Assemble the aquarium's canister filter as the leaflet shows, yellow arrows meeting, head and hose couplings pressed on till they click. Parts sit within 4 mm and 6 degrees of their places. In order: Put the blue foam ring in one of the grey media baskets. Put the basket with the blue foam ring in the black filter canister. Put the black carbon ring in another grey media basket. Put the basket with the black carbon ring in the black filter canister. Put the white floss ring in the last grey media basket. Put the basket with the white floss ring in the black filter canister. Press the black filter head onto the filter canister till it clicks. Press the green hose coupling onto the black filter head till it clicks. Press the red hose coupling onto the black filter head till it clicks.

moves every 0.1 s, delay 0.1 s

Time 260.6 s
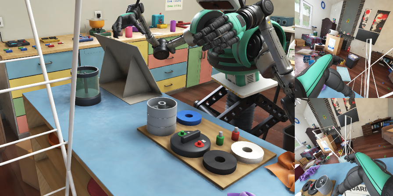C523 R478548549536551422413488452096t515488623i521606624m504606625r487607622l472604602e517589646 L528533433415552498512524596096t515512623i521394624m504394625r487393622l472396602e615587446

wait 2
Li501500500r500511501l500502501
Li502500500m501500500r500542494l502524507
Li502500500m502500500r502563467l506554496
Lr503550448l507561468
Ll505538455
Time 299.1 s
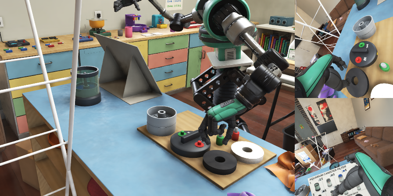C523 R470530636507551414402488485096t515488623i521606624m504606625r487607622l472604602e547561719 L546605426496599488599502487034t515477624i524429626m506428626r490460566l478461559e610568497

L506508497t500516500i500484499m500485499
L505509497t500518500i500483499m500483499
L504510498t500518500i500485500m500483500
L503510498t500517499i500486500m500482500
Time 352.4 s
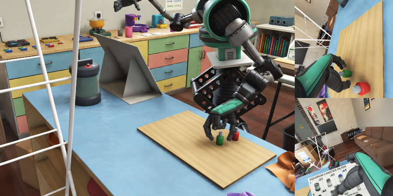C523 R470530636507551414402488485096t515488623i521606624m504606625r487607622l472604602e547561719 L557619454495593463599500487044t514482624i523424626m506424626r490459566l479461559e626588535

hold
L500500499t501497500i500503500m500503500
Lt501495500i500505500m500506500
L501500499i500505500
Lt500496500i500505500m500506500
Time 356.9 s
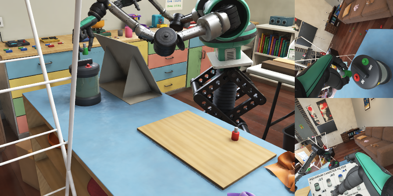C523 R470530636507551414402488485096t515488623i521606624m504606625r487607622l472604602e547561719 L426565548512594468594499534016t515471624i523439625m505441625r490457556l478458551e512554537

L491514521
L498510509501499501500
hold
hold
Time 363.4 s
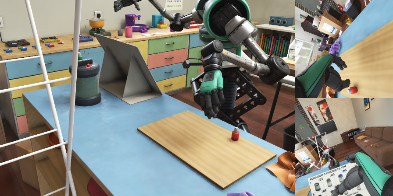C523 R470530636507551414402488485096t515488623i521606624m504606625r487607622l472604602e547561719 L557600461533593483546500589037t514479624i523428626m506427625r490460566l479461559e627581524

L545502488499492499500
L533501492499494499500
L518500496
hold
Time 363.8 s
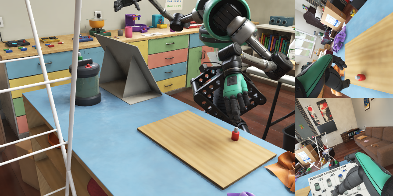C523 R470530636507551414402488485096t515488623i521606624m504606625r487607622l472604602e547561719 L571601457534593486538500592037t514479624i523428626m506427625r490460566l479461559e632579530

hold
hold
hold
L501514506t501502500i500498500m500498500
L503528512t501503500i500496500m500497500
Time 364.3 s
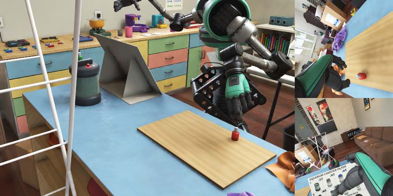C523 R470530636507551414402488485096t515488623i521606624m504606625r487607622l472604602e547561719 L572601457535593486538500592037t514479624i523428626m506427625r490460566l479461559e633579531

L502531511
L501525505t500502500
L500520501
L500517500
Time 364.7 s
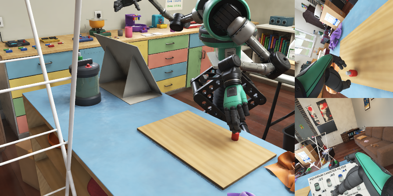C523 R470530636507551414402488485096t515488623i521606624m504606625r487607622l472604602e547561719 L573614460535593486538500592043t515482624i523424626m506424625r490460566l479461559e634581539

L500515500e501500502
L500513500
L500508500
hold
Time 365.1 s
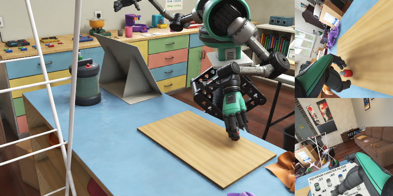C523 R470530636507551414402488485096t515488623i521606624m504606625r487607622l472604602e547561719 L572619460535593486538500592043t515482624i523424626m506424625r490460566l479461559e634582540

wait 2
L500500501t500495500i500506500m500505500
L499500501
Lt500495500i500506500m500505500
Lt500496500i500506500m500505500
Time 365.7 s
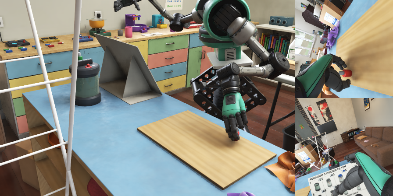C523 R470530636507551414402488485096t515488623i521606624m504606625r487607622l472604602e547561719 L572620461535593486538500592034t515478624i523429626m506429625r490460566l479461559e634582540

Lt500497500i500506500m500505500
Lt500497500i500506500m500505500
Lt500496500i500506500m500505500
Lt500496500i500507500m500505500
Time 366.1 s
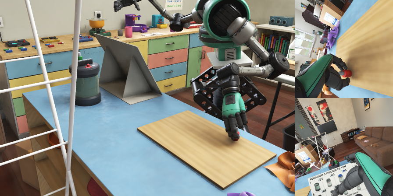C523 R470530636507551414402488485096t515488623i521606624m504606625r487607622l472604602e547561719 L572620461535593486538500592024t515475624i523436626m506434626r490460566l479461559e634582540

Lt500496500i500507499m500506500
Lt500501500i500501499m500506500
Lt500498500i500502499m500501500
L499498500t501489497i499507498m500503498r500500499l500500499
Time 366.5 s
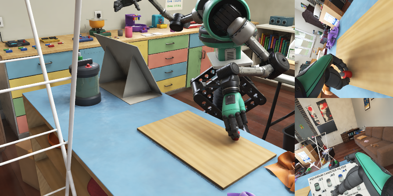C523 R470530636507551414402488485096t515488623i521606624m504606625r487607622l472604602e547561719 L572619461535593486538500592020t515475625i524440626m506440626r490460566l479461559e634582540

L492485499500501500500t502480494i498511497m500506496r500500497l501500497
L484471499500503500500t502481495
L473463504500506500500t502482495m499508497r500500497l501499497
L465463510501507500500t502482495m499508497r500500497l501500497
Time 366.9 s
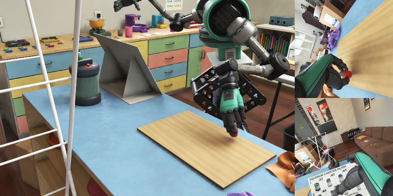C523 R470530636507551414402488485096t515488623i521606624m504606625r487607622l472604602e547561719 L568612461534593485541500591017t515472624i524440626m507439625r490460563l479461557e632582534

L459465516501507500500i498511496l500500498
L458467519500507500500t502480494i498512496m500509496r500500497l500500498e478500465
L457470522500507500500t502479494l500500498e474499464
L457471523501507501500t503477493i498513496m500510496r500499497l500499498e469498463
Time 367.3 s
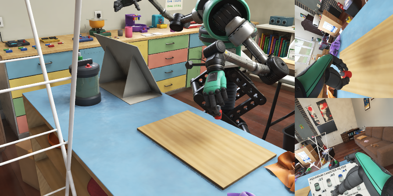C523 R470530636507551414402488485096t515488623i521606624m504606625r487607622l472604602e547560719 L551598467533593481550500587017t515472624i524441626m506440625r491460560l479461554e622582519

L456474524501507501500t503476492i498513495m499510495l500499498
L456475525501507500500
L456476526500507500500r499499499l500499499
L455476527500508500500e458476459
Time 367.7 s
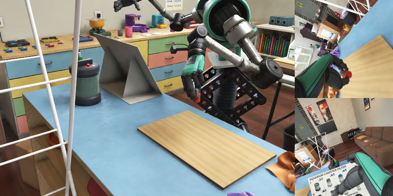C523 R470530636507551414402488485096t515488623i521606624m504606625r487607622l472604602e547560719 L535588476530593479557500582016t514472624i525441626m506440625r491459557l479460552e610581508

L454477528501508501500e463453451
L455479528501507500500t504477492r500499499e461442454
L454480529501507500500e455447465
L454480529501507501500e451452477
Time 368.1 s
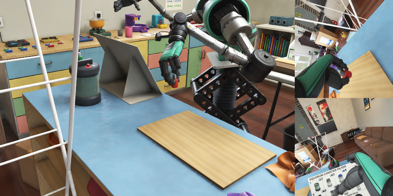C523 R470530636507551414402488485096t515488623i521606624m504606625r487607622l472604602e547561719 L517579488528593476566500575016t514472624i525441626m506440625r490458557l478459551e593565490

L454483530502508501500e453450484
L454483530502508501500e454440491
L454485530501507501500e457430498
L453485529501507502500e460427506
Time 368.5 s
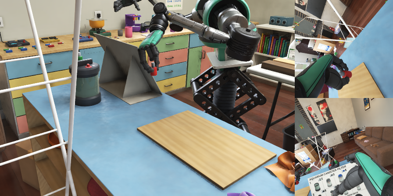C523 R470530636507551414402488485096t515488623i521606624m504606625r487607622l472604602e547561719 L498572500526593473574499568016t515472624i525441626m506440625r490458556l478459551e573543483

L453488530502508502500e461434516
L452489532502508501500e460445523
L452491532502508501500
L452493532502508501500
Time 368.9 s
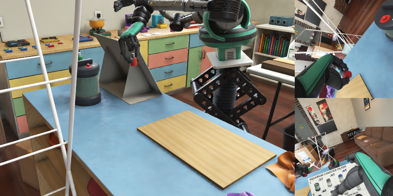C523 R470530636507551414402488485096t515488623i521606624m504606625r487607622l472604602e547561719 L476566514522593471581499559016t515472624i525441626m506440625r490458556l478459551e551510492

L452495532502508502500
L452497532501508502500
L451500531501508502500
L451503531502508501500
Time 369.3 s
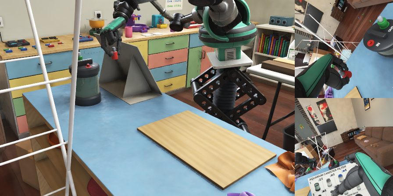C523 R470530636507551414402488485096t515488623i521606624m504606625r487607622l472604602e547561719 L456564527519593469586499551016t515472624i525441626m506440625r490458556l478459551e536502507

L452508531502508501500
L455511529501507502500
L464513523501506502500
L474512515501505501500
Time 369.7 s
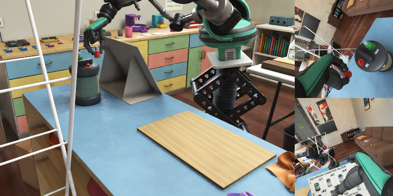C523 R469530636507551414402488485096t515488623i521606624m504606625r487607622l472604602e547561719 L438567539515594468591499542016t515472624i525441626m506440625r490458556l478459551e523503521

L486507507t504477493i496514495r500499499l500499500
hold
hold
hold
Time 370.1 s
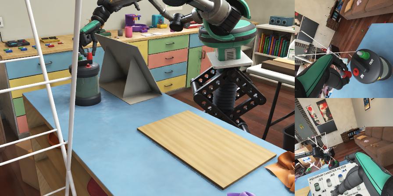C523 R470530636507551414402488485096t515488623i521606624m504606625r487607622l472604602e547561719 L433570542514594468592499539016t515472624i524441626m506440625r490457556l478458551e521505524

L496505501503500503500
L493510503506500504500
L495513502506500503500
L498512500e500507495
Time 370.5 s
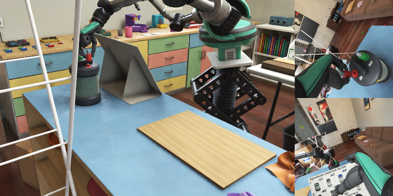C523 R470530636507551414402488485096t515488623i521606624m504606625r487607622l472604602e547561719 L431572543511596473592501539016t516472624i524441626m505440625r490457556l478458551e521507522

L501512500501501501500e499508495
L501511500
L500509500
L500510499t503476492m500509497
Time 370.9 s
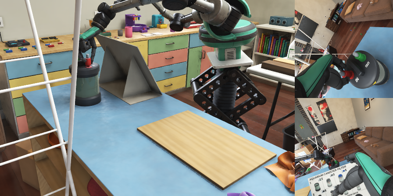C523 R470530636507551414402488485096t515488623i521606624m504606625r487607622l472604602e547560719 L430576543509596475592501538016t515472624i524441626m505440625r490457556l478458551e520509521

L501511499
L501513498
hold
L501509499
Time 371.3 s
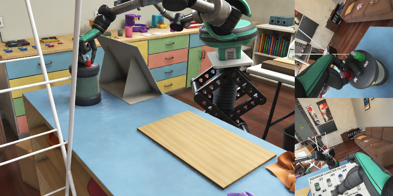C523 R470530636507551414402488485096t515488623i521606624m504606625r487607622l472604602e547560719 L430578543509596475592502538016t514472624i524441626m505440625r490457556l478458551e520509521

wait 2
L501505499
L501502499
L500499499
L500497500
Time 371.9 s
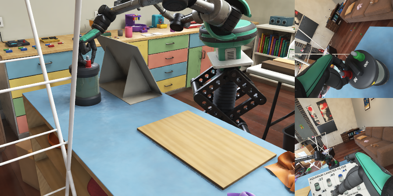C523 R470530636507551414402488485096t515488623i521606624m504606625r487607622l472604602e547561719 L430578543509596475592501538016t515472624i524441626m505440625r490457556l478458551e520509521

hold
L501497500
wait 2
L500498500t502482495i498511496m500507497
L500499500t501494499i499504499m500502499
Lt500501500i500499500m500499500
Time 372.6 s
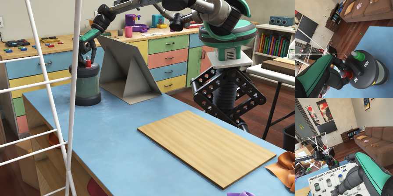C523 R470530636507551414402488485096t515488623i521606624m504606625r487607622l472604602e547560719 L430578543509596475592501538018t515473625i524440626m506439626r490457556l478458551e520509521

Li500498500m500499500
Lt500501500i500498500m500498500
L501497500t500502500i500498500m500498500
L500484500t500505500i499494500m500493500r500501501l500501501
L501468500t500509499i500487499m500489499r500501502l500500503
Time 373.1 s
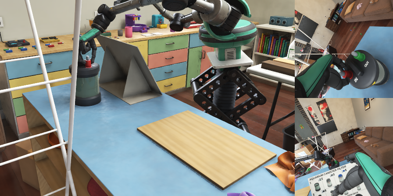C523 R470530636507551414402488485096t515488623i521606624m504606625r487607622l472604602e547560719 L430577543509596475592501538023t515475625i524437626m506437626r490457556l478458551e521508521

L506454501t500511499i500485499m500486499r500502506l500501504
L513447502t500506500i500490499r500501504l501502506
L522445502t500502500r500503504
L528450502m501499500r500502503l500500502
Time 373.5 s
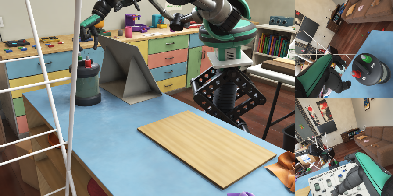C523 R470530636507551414402488485096t515488623i521606624m504606625r487607622l472604602e547560719 L434558543509596475592501538048t515485624i524423625m506422625r490459561l478460557e526500519

L530463502t500499500r500501503l500500502
L528477502
L517490501500499499500r500500502l501501502
L507497500r500499501
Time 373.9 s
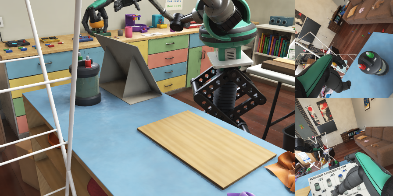C523 R470530636507551414402488485096t515488623i521606624m504606625r487607622l472604602e547560719 L444544544508596475592502538047t515484624i523422625m507422625r490461564l478460559e532496515

Lr500499501
Lr500499501
hold
hold
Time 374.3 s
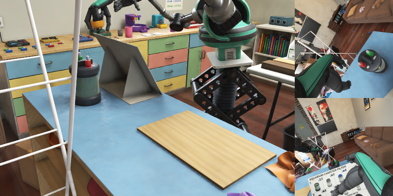C523 R469530636507551414402488485096t515488623i521606624m504606625r487607622l472604602e547560719 L446544544509596475592501539047t515484624i523422625m507422625r490460566l479461560e533495514

hold
hold
hold
hold
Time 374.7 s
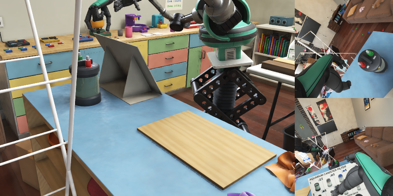C523 R470530636507551414402488485096t515488623i521606624m504606625r487607622l472604602e547560719 L446544544509596475592501539047t515484624i523422625m507422625r490460566l479461560e533495514

hold
hold
hold
hold
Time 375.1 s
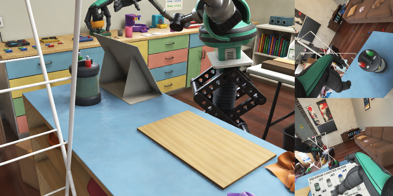C523 R470530636507551414402488485096t515488623i521606624m504606625r487607622l472604602e547560719 L446544544510596475592501539047t515484624i523422625m507422625r490460566l479461560e533495514

done
